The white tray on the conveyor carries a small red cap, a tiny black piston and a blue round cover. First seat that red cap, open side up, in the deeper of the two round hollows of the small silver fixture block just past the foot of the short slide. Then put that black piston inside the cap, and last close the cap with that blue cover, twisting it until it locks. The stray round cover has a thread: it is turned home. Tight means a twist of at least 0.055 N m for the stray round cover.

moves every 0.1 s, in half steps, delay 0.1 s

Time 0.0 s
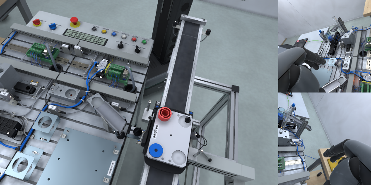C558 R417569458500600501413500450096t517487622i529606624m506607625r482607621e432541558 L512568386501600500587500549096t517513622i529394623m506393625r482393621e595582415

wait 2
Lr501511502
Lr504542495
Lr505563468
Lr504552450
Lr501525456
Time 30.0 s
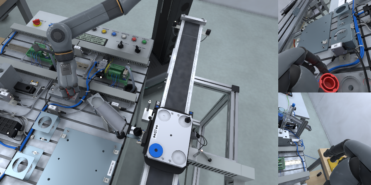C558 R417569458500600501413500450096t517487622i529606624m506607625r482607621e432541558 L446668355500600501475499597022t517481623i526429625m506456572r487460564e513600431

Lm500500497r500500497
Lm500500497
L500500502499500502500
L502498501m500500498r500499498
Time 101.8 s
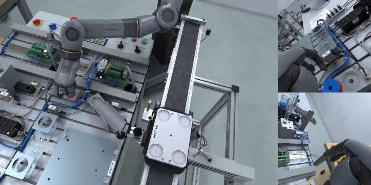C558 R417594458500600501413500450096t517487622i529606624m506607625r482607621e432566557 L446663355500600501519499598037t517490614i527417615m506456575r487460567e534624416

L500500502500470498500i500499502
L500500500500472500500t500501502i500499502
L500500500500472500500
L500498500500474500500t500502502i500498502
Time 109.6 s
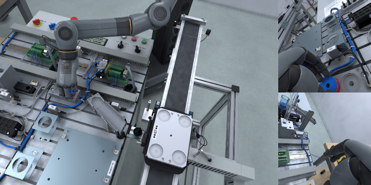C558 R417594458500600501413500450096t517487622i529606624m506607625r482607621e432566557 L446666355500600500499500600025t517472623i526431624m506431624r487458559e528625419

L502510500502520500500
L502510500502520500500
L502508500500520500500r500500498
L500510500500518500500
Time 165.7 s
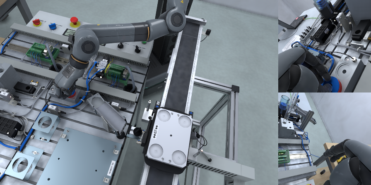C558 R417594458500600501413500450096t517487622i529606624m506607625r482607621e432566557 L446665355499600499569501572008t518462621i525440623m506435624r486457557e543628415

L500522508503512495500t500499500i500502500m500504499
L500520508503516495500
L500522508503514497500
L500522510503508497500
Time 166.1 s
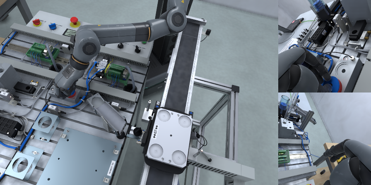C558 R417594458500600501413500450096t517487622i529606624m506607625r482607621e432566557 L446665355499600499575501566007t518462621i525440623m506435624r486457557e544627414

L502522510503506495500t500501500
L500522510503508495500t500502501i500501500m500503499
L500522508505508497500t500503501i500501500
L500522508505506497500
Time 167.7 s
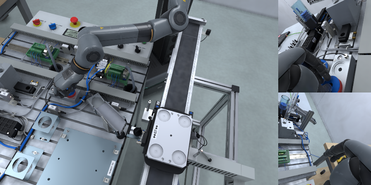C558 R417594458500600501413500450096t517487622i529606624m506607625r482607621e432566557 L446665354499600499588501547007t518462621i525440623m506435624r486457557e544625413

L500522510503502495500t500503500m500502499
L498500500500500500500i500500501
Lt500503501
L500502500
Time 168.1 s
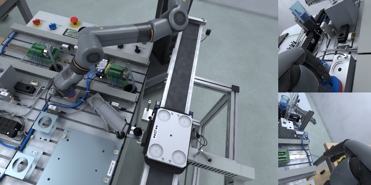C558 R417594458500600501413500450096t517487622i529606624m506607625r482607621e432566557 L446665354499600499589502546009t518464621i525441623m506435624r486457557e544624413

Lt500498500i500501499m500503500
hold
R500500500 L500502500t499505502i500496501m500499502r500502504
L500496500t499507503r500503510
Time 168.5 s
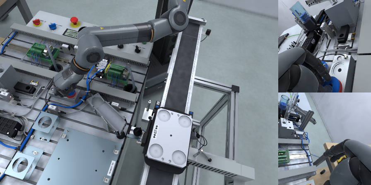C558 R417594458500600501413500450096t517487622i529606624m506607625r482607621e432566558 L446665354498600499589502546007t518464621i525441623m506439623r486457557e544625413

L500494500t499513502i501491501m500493501
L500494500t500512501r500500506
L500492500500498500500t500506500i500497500m500497500
L500486500500494500500t500505500i501494500m500494500
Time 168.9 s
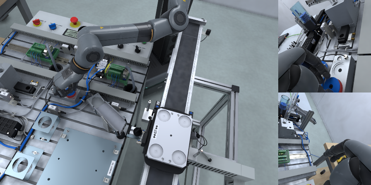C558 R416594458500600501413500450096t517487622i529606623m506607625r482607621e432566558 L446664354499600499589501546025t517475624i525433624m506433625r487460566e544624413

L500482500500492500500t500501500i500496500m500496500
L502478501500492500500t500506500i501492500m500491500
R500500500 L504474501500492500500t500502500i500498500m500498500
L507472503500490498500t500506500i501494500m500494500
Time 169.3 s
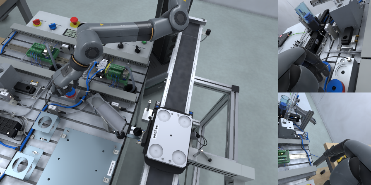C558 R416594458500600501413500450096t517487622i529606624m506607625r482607621e432566558 L446661354499600499586501551035t517479624i526428625m506428625r487459567e545624412

L509472504501488498500t500502500i500498500m500498500
L509470504502486500500t500508500i501493500m500492500
L511468504500486500500t500503500i500498500m500498500
L515466505500486500500t500507500i501493500m500493500
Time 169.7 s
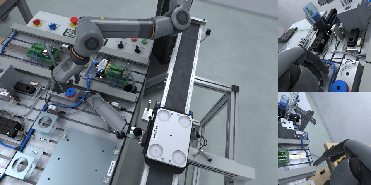C558 R416594458500600501413500450096t517487622i529606624m506607625r482607621e432566557 L448655355500600500581501558045t517484624i526423625m506422625r487459567e546623412

L518466506501488498500t500502500i500498500m500498500
L516470506501488498500t500507500i501493500m500493500
L515472505500486500500t500503500i500498500m500498500
L518472506500486500500t500508500i501493500m500493500
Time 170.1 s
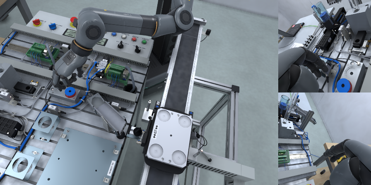C558 R417594458500600501413500450096t517487622i529606624m506607625r482607621e432566557 L452647356500600500574500567059t516491624i527416625m506415625r487459567e549622411

L518474506501488498500t500503500i500497500m500497500
L515478505501490498500t500508500i501492500m500492500
L514480505500492500500t500504500i500496500m500496500
L512484505500492500500t500508500i501492500m500492500
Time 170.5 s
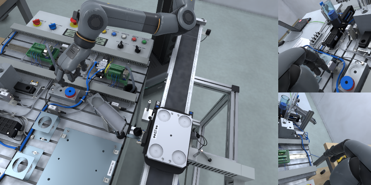C558 R417594458500600501413500450096t517487622i529606624m506607625r482607621e432566557 L455642357501600500569499573069t516496624i527411625m506410625r487459567e551622410

L511488504t501511499i501489500m500489500
L507492503500496498500t501513498i501487499m500486500
L504494501
hold
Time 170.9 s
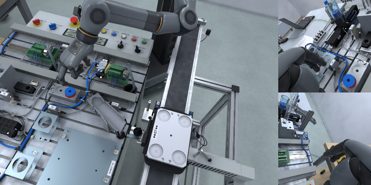C558 R417594458500600501413500450096t517487622i529606624m506607625r482607621e432566557 L457639358501600500565499576096t517510623i529396624m506395625r487459567e552621410

hold
hold
hold
hold
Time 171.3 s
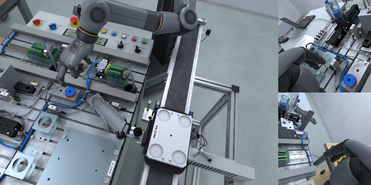C558 R416594458500600501413500450096t517487622i529606624m506607625r482607621e432566557 L458639358501600500565499576096t517513622i529394623m506393625r487459567e552621410

hold
hold
hold
hold
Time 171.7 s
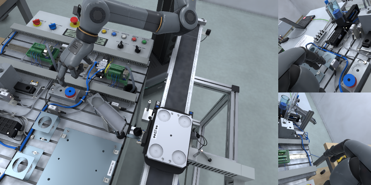C558 R416594458500600501413500450096t517487622i529606624m506607625r482607621e432566557 L458639358501600500565499576096t517513622i529394623m506393625r487459567e552621410

done
